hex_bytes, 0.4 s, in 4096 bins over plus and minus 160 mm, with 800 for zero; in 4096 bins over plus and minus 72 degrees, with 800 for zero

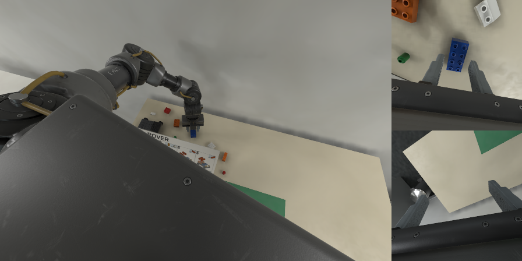R 568 282 -57, 0 100 0, -85 0 53, 110. L -15 786 426, 0 100 -1, 100 0 7, 45. Base. Head 32 62. Camera 831, 0 88 47, 100 0 0

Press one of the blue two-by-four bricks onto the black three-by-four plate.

8008008008008008000008018089197FF80E7E4964800800800800800
